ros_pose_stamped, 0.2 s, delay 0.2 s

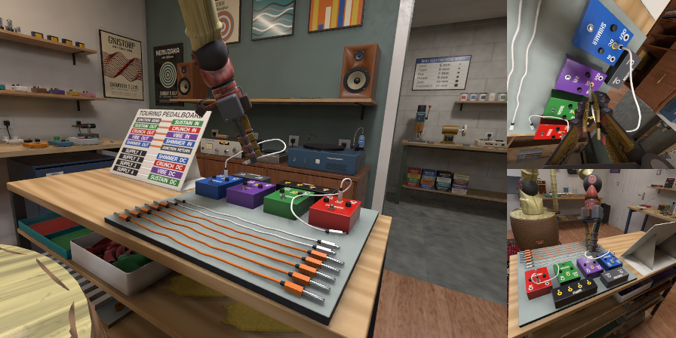R 703 196 146, 43 -18 -88, 79 55 28, 9. Camera 120 -207 253, 81 55 -20, 57 -82 4
pose: {position: {x: 0.7027, y: 0.1963, z: 0.1464}, orientation: {x: 0.476, y: 0.846, z: 0.030, w: 0.239}}
gripper: {position: 0.0092}

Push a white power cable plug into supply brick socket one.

pose: {position: {x: 0.7620, y: 0.1606, z: 0.1614}, orientation: {x: 0.317, y: 0.865, z: -0.018, w: 0.388}}
gripper: {position: 0.0000}
